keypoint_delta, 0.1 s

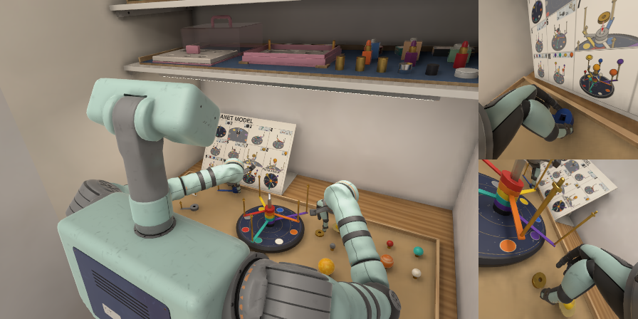R 238 677 779, 0 100 0, -4 0 100, 30, tips 13 10 104, 13 69 105, 5 36 63. L -57 716 1065, 27 94 21, 61 0 -79, 17, tips 13 -18 104, 13 -58 105, 6 -37 54. Base. Camera 737, -3 48 88, 100 6 0

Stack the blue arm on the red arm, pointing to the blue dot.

R500500500500500504500500495t500500500i500500499m500500500 L500490500491500512509500488t504464485i506536482m500499498 B500500500
